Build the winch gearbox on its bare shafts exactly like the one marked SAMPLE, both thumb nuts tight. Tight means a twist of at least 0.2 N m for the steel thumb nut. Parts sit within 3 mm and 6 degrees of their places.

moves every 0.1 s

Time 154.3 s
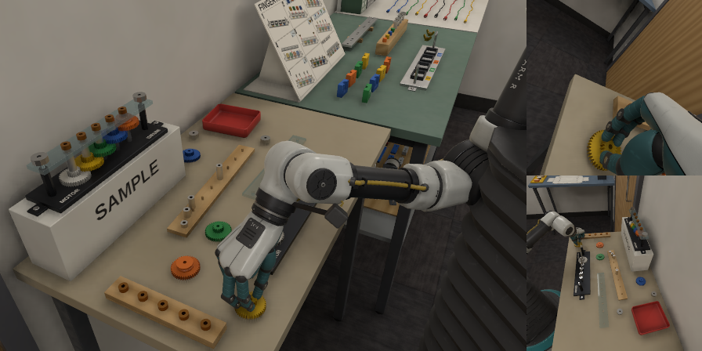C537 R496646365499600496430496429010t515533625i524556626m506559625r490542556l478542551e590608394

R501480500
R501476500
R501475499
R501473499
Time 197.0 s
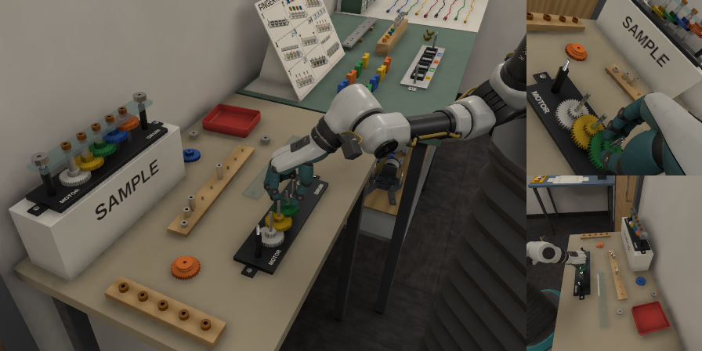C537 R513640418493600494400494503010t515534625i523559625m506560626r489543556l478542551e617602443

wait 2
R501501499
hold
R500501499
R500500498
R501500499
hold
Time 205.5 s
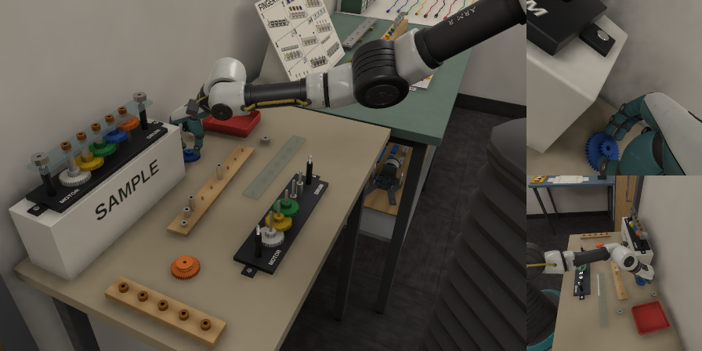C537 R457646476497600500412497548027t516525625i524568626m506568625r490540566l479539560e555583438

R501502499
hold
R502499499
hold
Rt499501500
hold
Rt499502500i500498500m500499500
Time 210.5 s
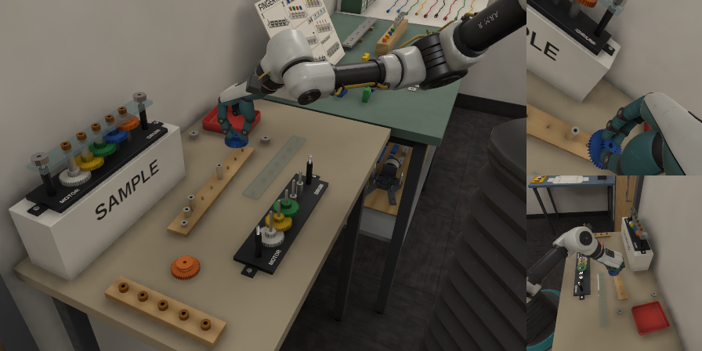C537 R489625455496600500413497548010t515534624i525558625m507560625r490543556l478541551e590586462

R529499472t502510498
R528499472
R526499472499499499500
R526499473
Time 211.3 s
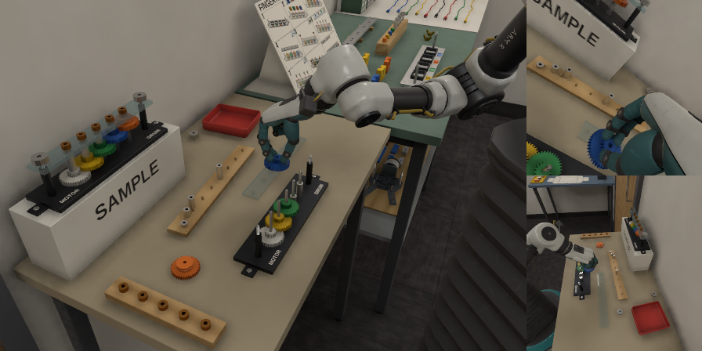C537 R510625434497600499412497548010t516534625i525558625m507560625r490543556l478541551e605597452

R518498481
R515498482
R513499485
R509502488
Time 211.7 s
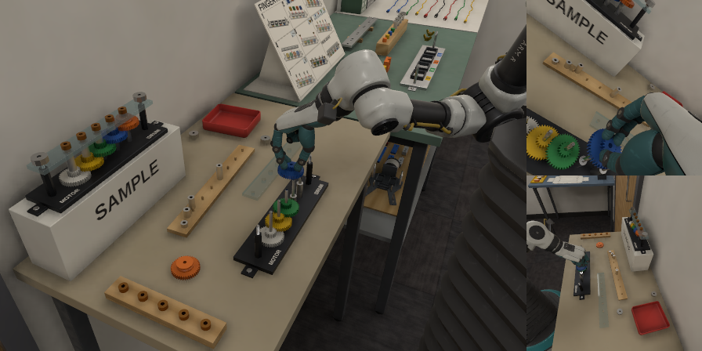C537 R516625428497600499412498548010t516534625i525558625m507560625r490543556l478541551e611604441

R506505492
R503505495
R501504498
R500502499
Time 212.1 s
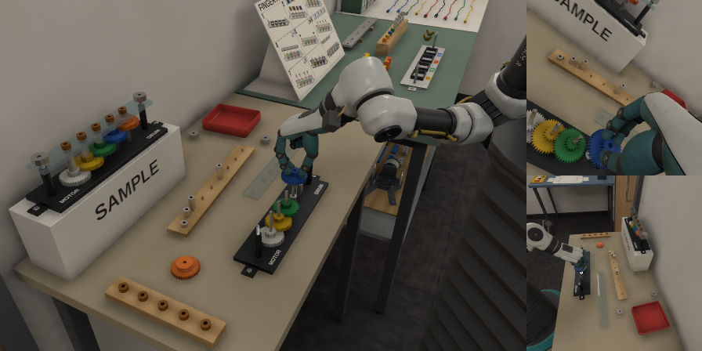C537 R517627426497600499412498548010t516534625i525558625m507560625r490543556l478541551e613605437

Rt500510497
hold
hold
hold
hold
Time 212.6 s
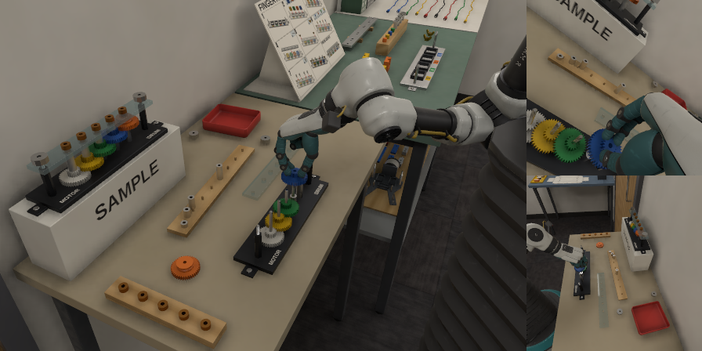C537 R517627426497600499412498548010t516534625i525558625m507560625r490543556l478541551e613605437

R499500498
R498500498
hold
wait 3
R501499499
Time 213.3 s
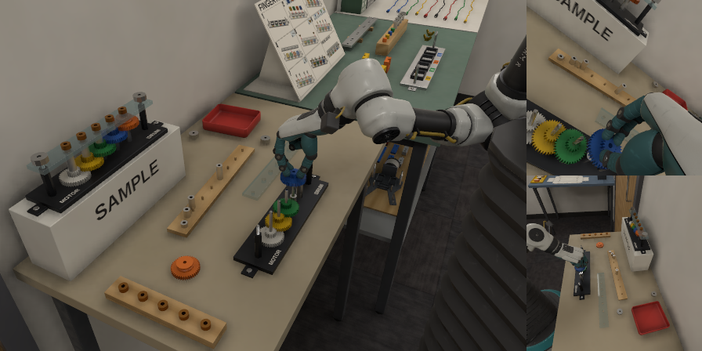C537 R517627426497600499412498548010t516534625i525558625m507560625r490543556l478541551e613606436

R501500499499500501500
R501500499
R500501499
R499501499
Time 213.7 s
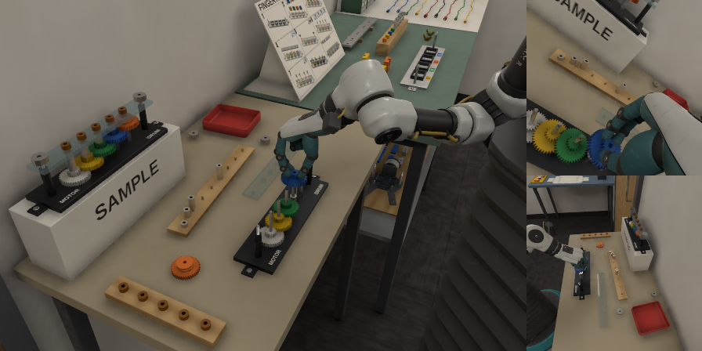C537 R517628426496600498412498548010t516534625i525558625m507560625r490543556l478541551e614605437

R499502499
R500502498
R500503499500499500500
R500504499
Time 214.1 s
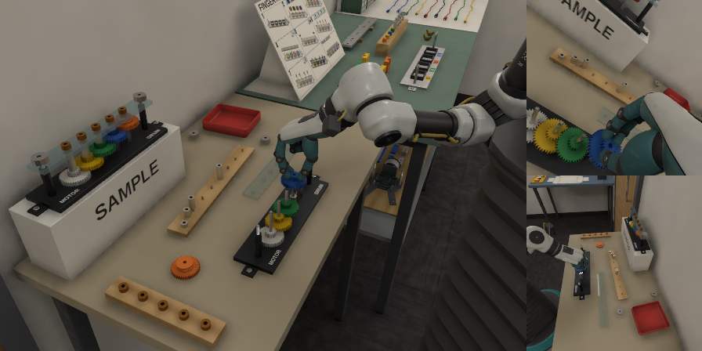C537 R517629426496600498412498547010t516534625i525558625m507560625r490543556l478541551e615605437

R500503499
R499504499
R499504499
R500503499500499500500t499510497i498495499
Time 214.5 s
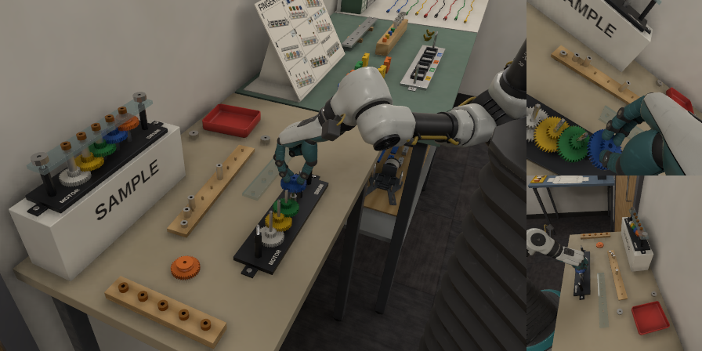C537 R517631426496600498412498547010t516534625i525558625m507559625r490543556l478541551e615605437

R500503499
R500503499
R500503498
R500503498
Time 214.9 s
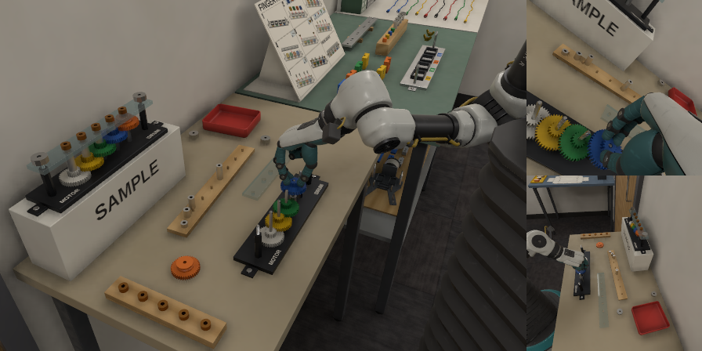C537 R517633426496600498411498546010t515534625i524559626m507560625r490543556l478541551e616605437

R499502499500499500500
R499502499
R500503499
R500503499
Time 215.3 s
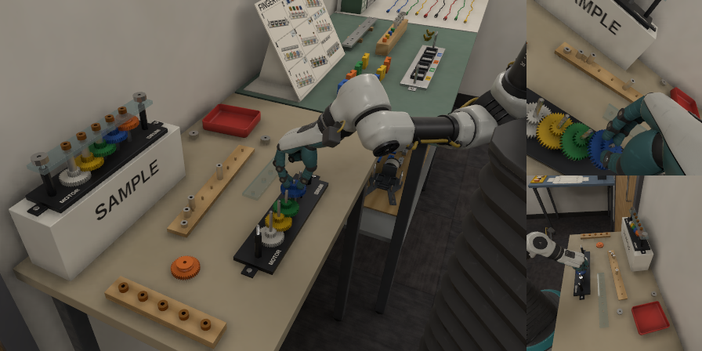C537 R517634426496600498411498545010t515534625i524558626m507560625r490543556l478541551e617605437

R500503499
R500503498500499500500
R500503499
R500503499
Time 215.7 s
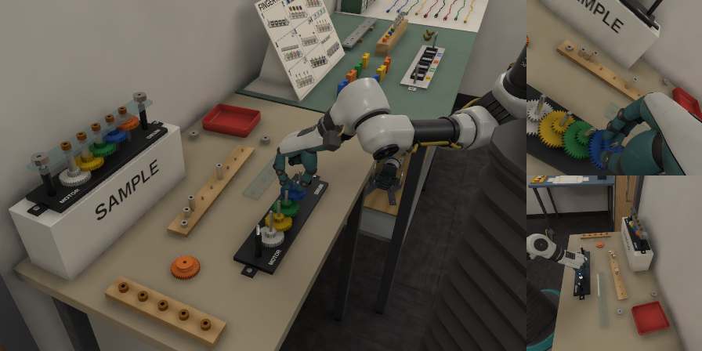C537 R517636426496600498410498545010t515534625i524558626m507560625r490543556l478541551e617605437

R500503499
R500502499501499500500
R500502499
R500502499
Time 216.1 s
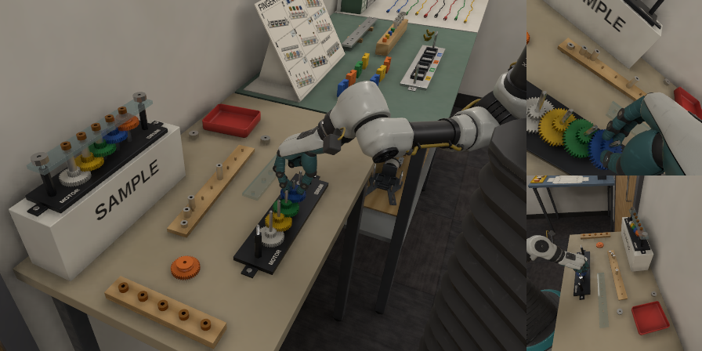C537 R517638426496600498410497544010t515534625i524558626m507560625r490543556l478541551e618605436

R501502499
hold
hold
R499499499500500500500
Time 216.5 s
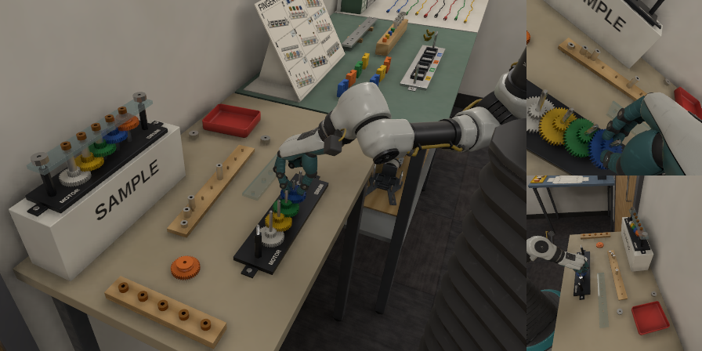C537 R517638426496600498410497543010t515534625i524558626m507560625r490543556l478541551e618605436

hold
Rt501510497m499496499
hold
R500499499
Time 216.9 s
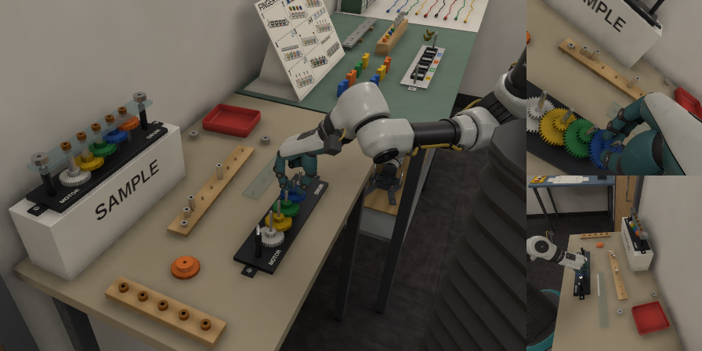C537 R517638426496600498410497543010t515534625i524558626m506560625r490543556l478541551e618605436

Rt501505499i500498499m500498499
Rt500499500i500501500m501500500
Rt500497500i500502500m501503500
Rt500495500i499504500m501505500
Rt500489499i499513499m500512499r500498502l500499502
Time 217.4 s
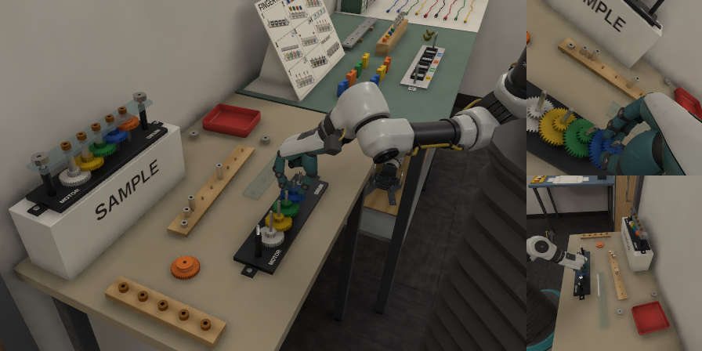C537 R517638426496600498410497543015t515531625i524561626m507562626r490543556l478541551e618605436

Rt500489499i500513499r500499504l500499503
Rt500493500i500508500m500506500r500498507l501497504
Rt500498500l501499505
Ri500499500r500499503
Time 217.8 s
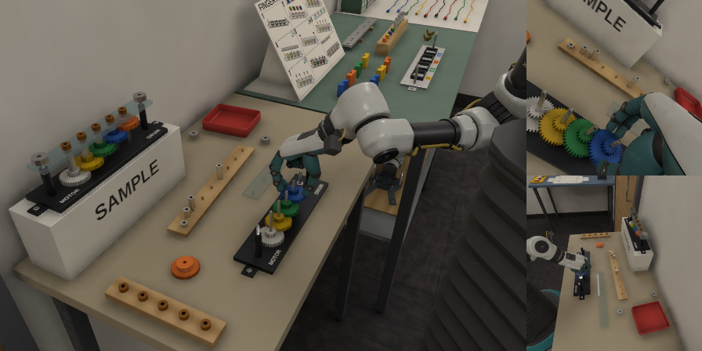C537 R517638426496600498410497543035t515521624i523572626m507572625r490541562l479539555e618605436

Rt500501500r500500502l500500503
Rr500500502
Rl500500502
Rr500500502
hold
R500498499r500499501
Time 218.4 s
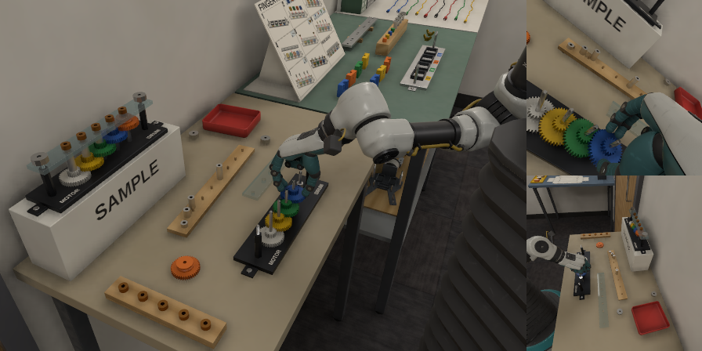C537 R517638426496600498410497543034t515522624i523571625m507571625r490541565l478539559e618605436

R500496499
R500490499
R500483499
R500477498
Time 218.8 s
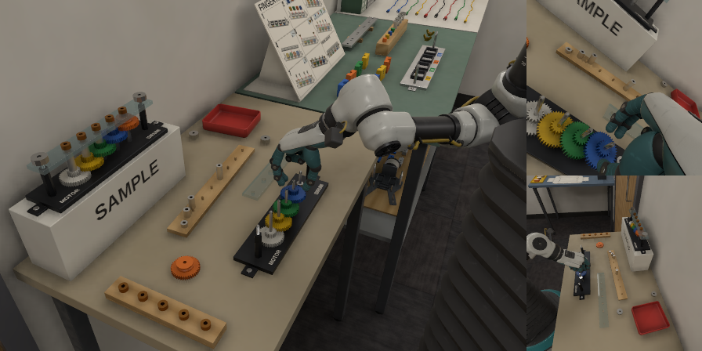C537 R517634426496600498410497543034t515522624i523571625m507571625r490540566l478539559e617605438

R497475496
R488479491
R479485485500500499500
R472492480
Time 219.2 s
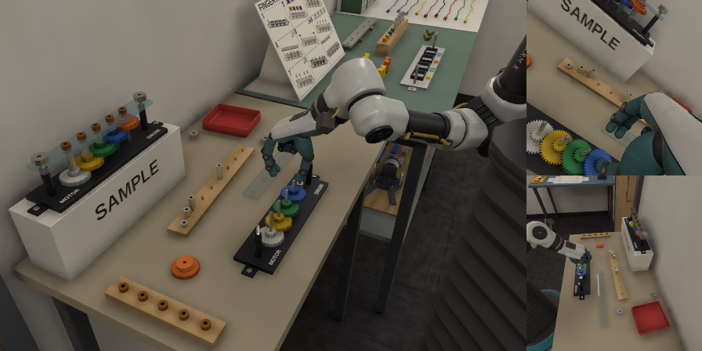C537 R511626422496600498410498544034t515522624i523571625m507571625r490540566l478539559e610607433

R468497478500501500500
R466500476500502500500
R465500475501502500500
R464499473501502500500
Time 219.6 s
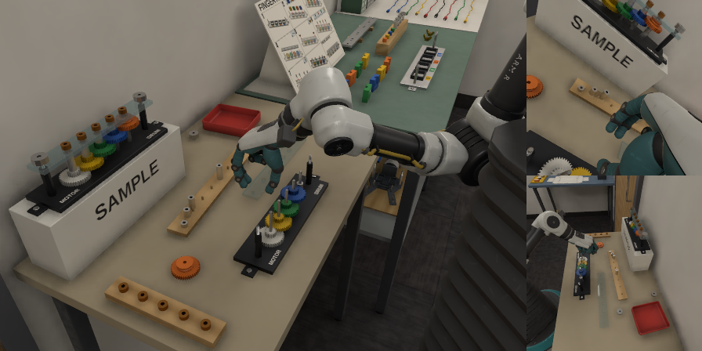C537 R497626413497600498411498546034t515522624i523571625m507571625r490540566l478539559e595610415

R466499472500503500500
R468500471500503500500
R469502470501502500500
R470503470501502500500
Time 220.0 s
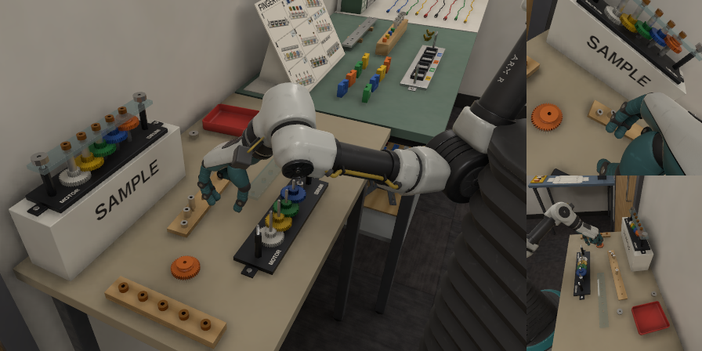C537 R483627401498600499413498549034t515522624i523571625m507571625r490540566l478539559e582607399

R470503470500502500500
R471503471500502501500
R473505474500502501500
R477510478500502500500
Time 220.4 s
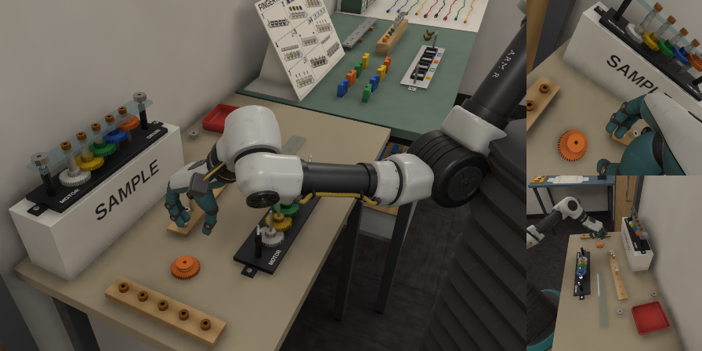C537 R471630389498600499414499551034t515522624i523571625m507571625r490540566l478539559e572600389

R482516483
R490521490
R496523495
R499520498
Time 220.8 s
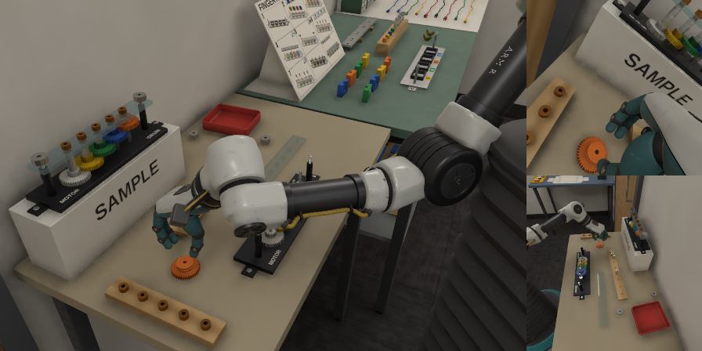C537 R466639386498600499415499552034t515522624i523571625m507571625r490540566l478539559e568598387

R500516498
R500511499
R500506499
hold
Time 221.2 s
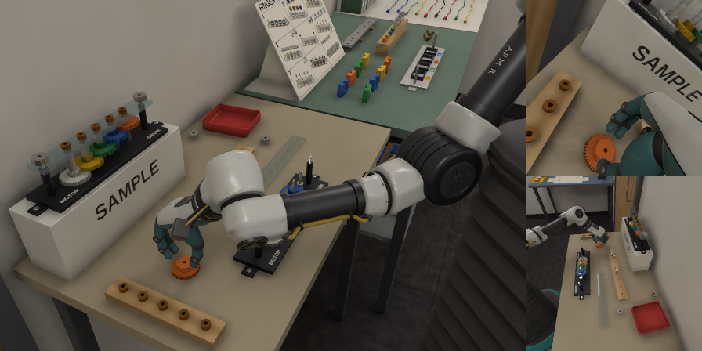C537 R466644386498600499415499552034t515522624i523571625m507571625r490540566l478539559e568598387

hold
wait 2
R502498499
R503498500
hold
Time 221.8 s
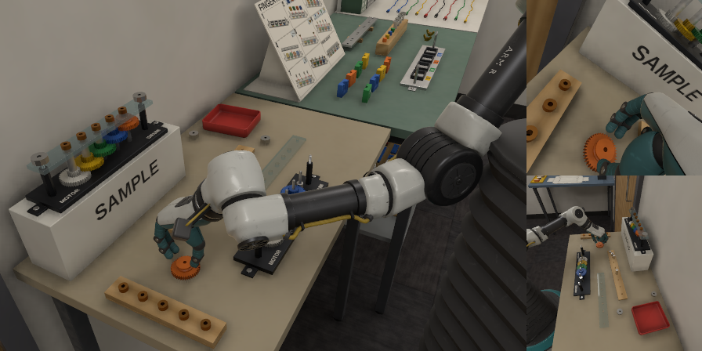C537 R466644386498600499415499552034t515522624i523571625m507571625r490540566l478539559e568598387

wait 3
R501499500
R501500500
R501502500
R501503499501501501500
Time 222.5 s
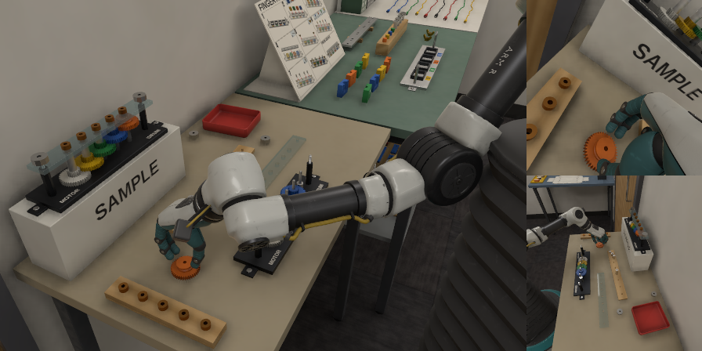C537 R466645386498600499415499552034t515522624i523571625m507571625r490540566l478539559e568598387

R501504499
R501504499500500501500
R502503500
R502501500
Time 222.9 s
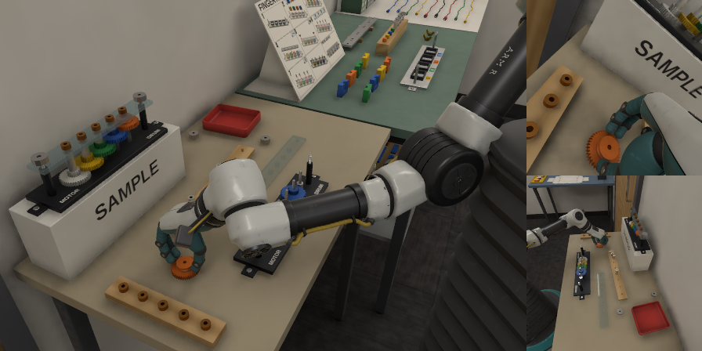C537 R466647386497600500415498552034t515522624i523571625m507571625r490540566l478539559e568598387

hold
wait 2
R501497499
hold
hold
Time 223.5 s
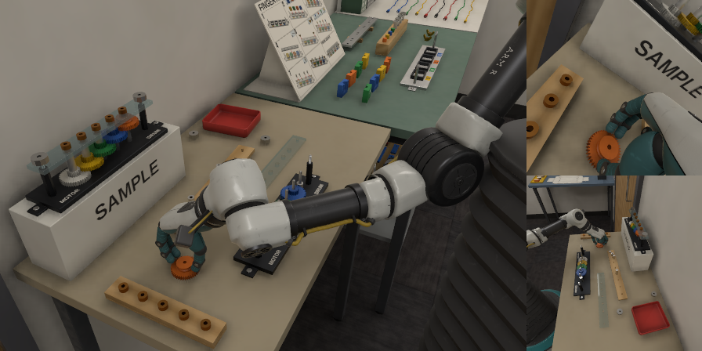C537 R466647386497600500415498552034t515522624i523571625m507571625r490540566l478539559e569598387

hold
Rt500505500i500495500m500495500
hold
Rm500495500
Rt500504500i500495500m500495500
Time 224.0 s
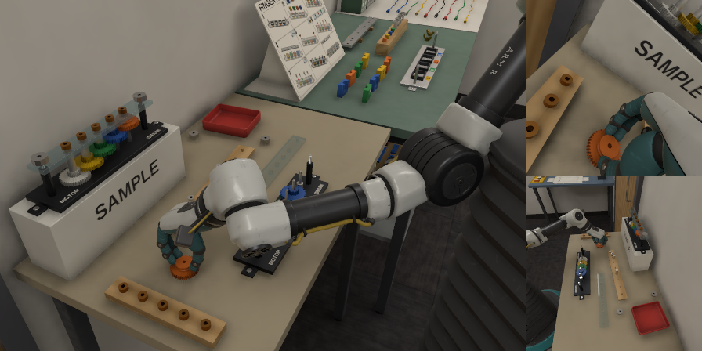C537 R466647386497600500415498552026t515526624i524567625m507567625r490540566l478539559e569598387

Rt500499500i500495500m499500500
Rt500502500i500499500m499499500
Rt500507498i500499499m499498498r500500499l501500499
Rt501510498m500496499r500500497l501500497
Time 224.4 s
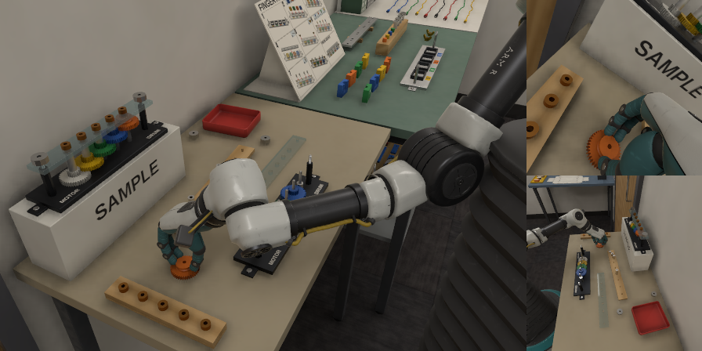C537 R467647386497600499415498552024t515527624i524566625m506566625r490540565l479539559e569598387

Rt501507498m500497499
Ri499496499m500496499r500500497
Rr500500497l500500498
Rt500506499l500500498
hold
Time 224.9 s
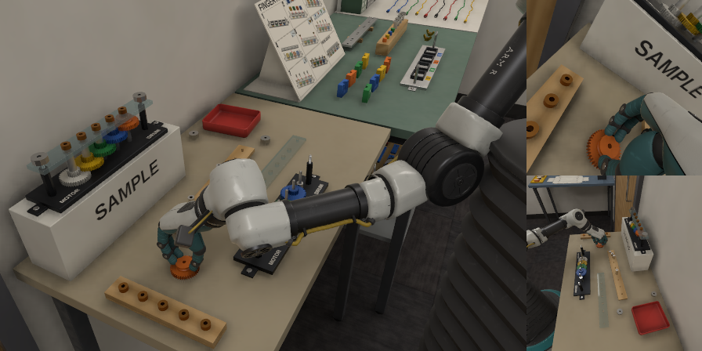C537 R466647386497600500415498552024t515527624i523566625m506566625r490540561l479539555e569598387

Rt500507499r500501498l500501498
R501500500
R501502500r500501498
R501503500t500508498r500501498l500501499
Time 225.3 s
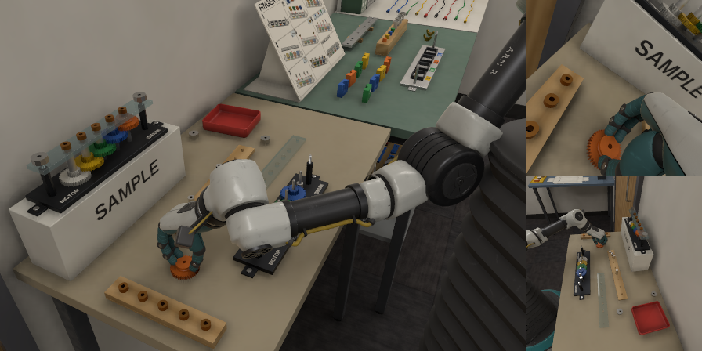C537 R466647386497600499415497552023t515527624i523565625m506565625r490541559l479540553e568598387

R501503500t500509498m500496499l500501499
R501504500r500501498l500501498
hold
Rt501509498r500501499
hold
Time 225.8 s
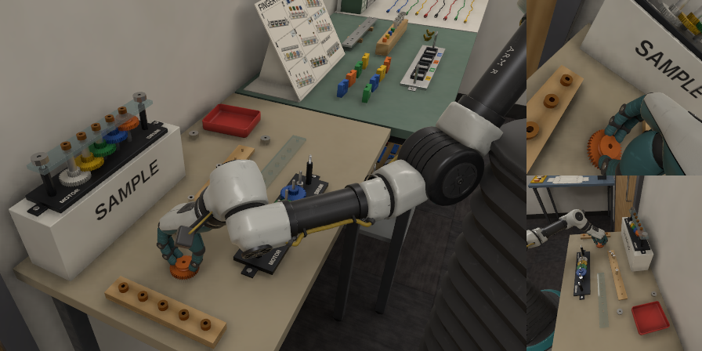C537 R466647386496600499415497552023t515527624i523565625m506565625r490542557l478542551e568598387

hold
R502501499
R502499499
R501494499
R501489499i500496499r499501499
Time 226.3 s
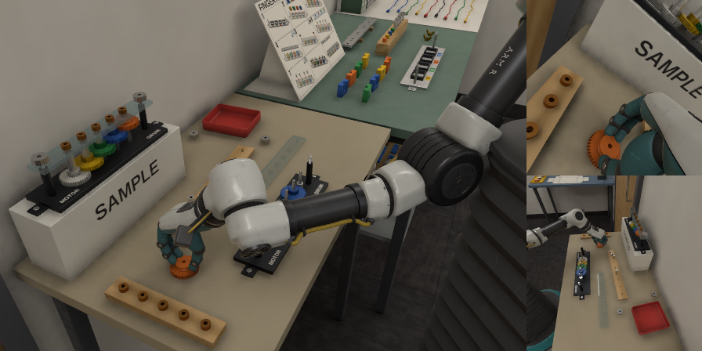C537 R466647386497600499415498552023t515527624i523566625m506566625r490542557l478542551e568598387

R501483498
R502479499
R502475499
R502472500
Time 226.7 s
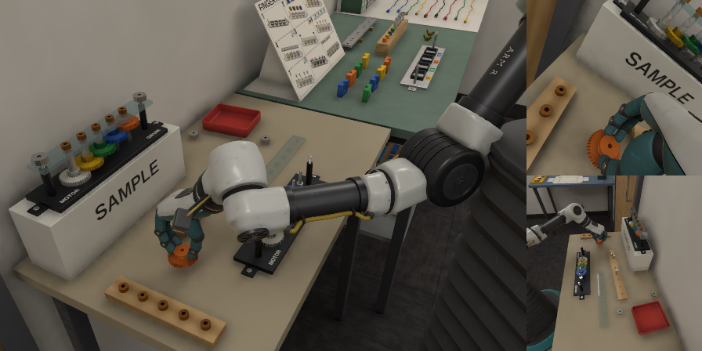C537 R467638386497600499415497552023t515527624i524565625m506566625r489543556l478542551e568598387

R502469500
R503469502
R509473510
R516479519
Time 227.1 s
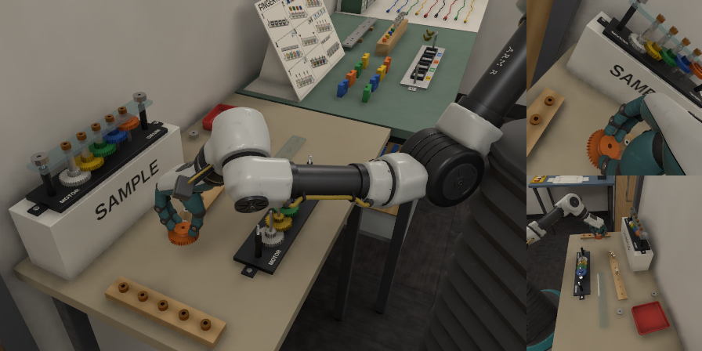C537 R469627389497600499415497552023t515527624i524565625m506566625r489543556l478542551e568598387

R522487526
R524493529501500499500
R526497529
R526497529
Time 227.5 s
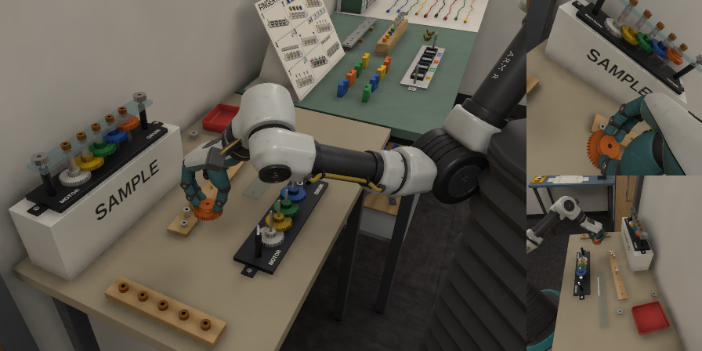C537 R479625400497600500415498552023t515527624i524565625m506566625r489543556l478542551e575603395

R526498528
R526498528
R528498527
R530497526501499500500
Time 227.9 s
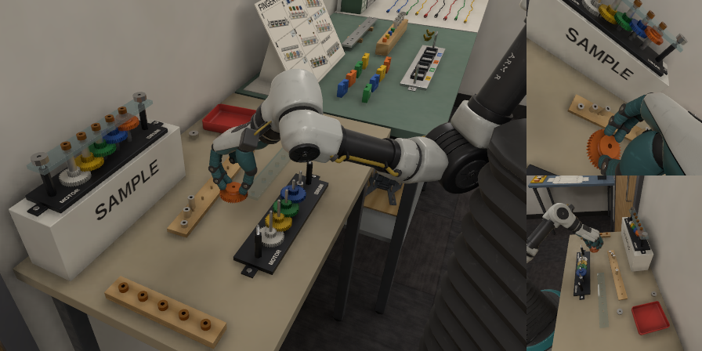C537 R488625411497600500415498552023t515527624i524565625m506566625r489543556l478542551e584607407

R530497525
R530498524
R531498522500500499500
R531498521
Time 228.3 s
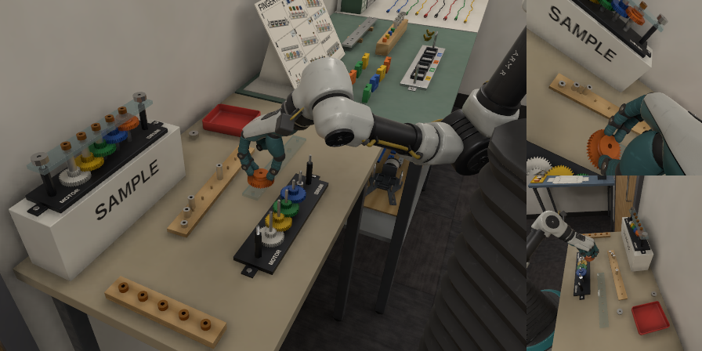C537 R502624422497600501414497551023t515527624i524565625m506566625r489543556l478542551e596609421

R529498520
R526499519
R524499517
R522498515
